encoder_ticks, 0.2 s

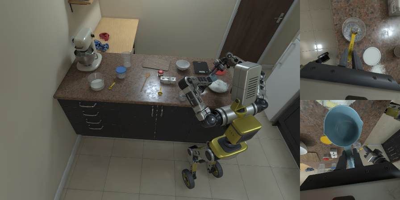R joints 102 40 -84 77 -58 82 -48, 520 -123 216, 2 57 -82, -100 4 0, 19. L joints 119 16 -116 107 95 -82 -48, 433 90 94, 27 30 -91, 74 -67 1, 13. Torso joints 403. Base. Camera -450 852 1213, 62 -24 -74, -33 -94 3
3212,2501,1089,2921,1391,2980,1503,19,3403,2233,725,3265,3123,1112,1507,13,403,0,0,2048

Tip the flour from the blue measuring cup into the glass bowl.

3212,2501,1089,2921,1391,2981,1504,0,3403,2235,726,3266,3123,1114,1506,0,403,0,0,2048
